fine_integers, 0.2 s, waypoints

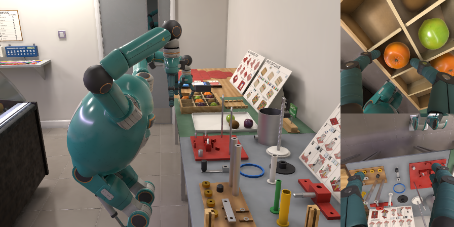R 288 -350 307, 0 0 -100, 0 100 0, 126, tips 0 -75 146, 12 74 147, -12 74 147. L 328 525 55, -3 1 -100, 86 -50 -3, 89, tips 0 34 143, 12 -41 149, -12 -103 128. Base. Camera 345 -1449 629, -6 94 -33, 100 5 -2
28782,-35032,30743,-7,31411,2,12610,0,-7488,14559,1151,7363,14674,-1152,7363,14674,32825,52501,5461,-27029,-15544,311,8888,0,3396,14312,1151,-4079,14943,-1151,-10325,12795,0,0,0

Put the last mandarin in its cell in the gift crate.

28773,-35042,30743,-6,31410,3,12610,0,-7487,14559,1151,7360,14675,-1152,7360,14675,32868,52419,8042,-27017,-15575,314,8814,0,3384,14331,1151,-3945,15009,-1152,-10330,12788,-5,4,2
